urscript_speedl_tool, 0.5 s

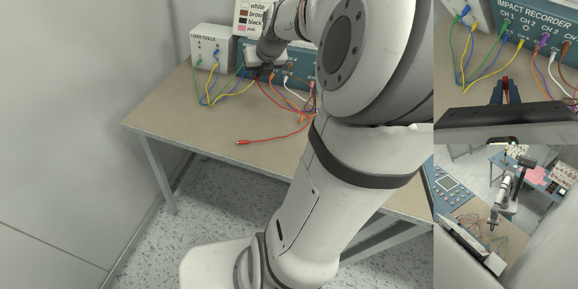R 126 356 603, -7 86 51, 99 0 14, 11. Base. Head -10 49. Camera 475, 0 76 65, 100 0 0

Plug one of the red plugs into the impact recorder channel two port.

speedl(in_tool([0.096, 0.025, 0.054, -0.41, 0.01, 0.68]), a=5)
rq_move(255)
set_base([0.000, 0.000, 0.000])
set_head([0.00, 0.00])
